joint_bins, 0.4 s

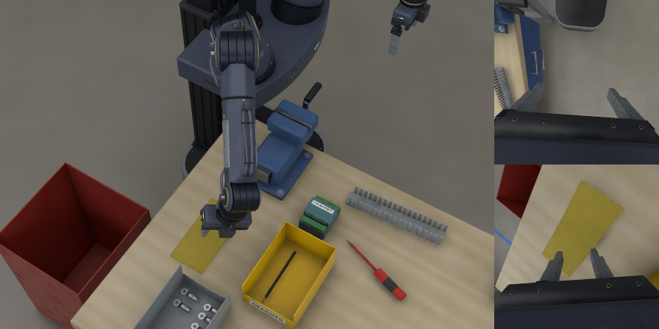R joints 42 36 -19 73 -19 66 4, 283 -645 916, -32 -5 -95, 73 63 -28, 47. L joints -43 33 -10 77 -11 81 37, 446 -7 1127, 0 0 -100, 0 100 0, 110. Torso joints 539. Camera 791 -1293 2411, -30 47 -83, 85 53 -1

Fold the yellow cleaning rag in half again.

145 114 143 148 128 103 69 148 128 128 128 128 128 128 128 255 128
